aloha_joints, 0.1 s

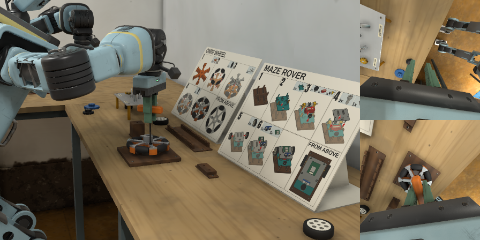R joints 6 94 38 122 99 -98 89, 385 -434 123, 1 0 -100, -81 -59 0, 15. L joints 141 29 -87 122 -70 91 2, 374 80 161, 0 0 -100, -100 3 0, 26. Torso joints 325. Base. Camera -154 -1483 430, 50 83 -26, 86 -51 2
[2.454, 0.510, -1.522, 2.138, -1.227, 1.592, 0.042, 0.24, 0.108, 1.639, 0.665, 2.132, 1.727, -1.706, 1.550, 0.14, 0.325, 0.000, 0.000, 0.000]

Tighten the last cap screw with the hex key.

[2.454, 0.509, -1.522, 2.138, -1.227, 1.592, 0.042, 0.24, 0.106, 1.644, 0.664, 2.131, 1.727, -1.704, 1.556, 0.00, 0.325, 0.000, 0.000, 0.000]
